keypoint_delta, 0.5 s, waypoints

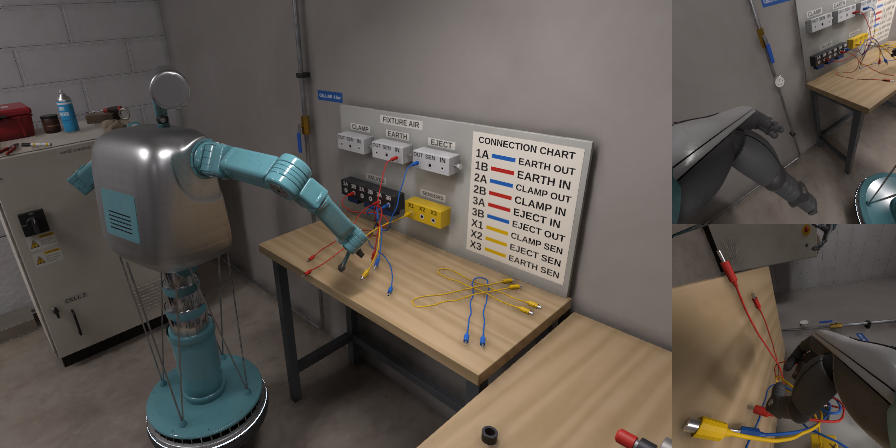R 22 719 1381, 41 74 53, -58 -24 78, 12, tips 18 28 107, 18 66 108, 6 43 74. L -707 559 1871, 21 91 -36, -87 0 -50, 96, tips 15 12 123, 21 -106 124, 4 -106 125. Base. Camera 790, -2 41 91, 100 6 0

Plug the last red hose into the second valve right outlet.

R548515515504501494499499502t500500500i500500500m500500500 L500500501500499497500500498 B500500500
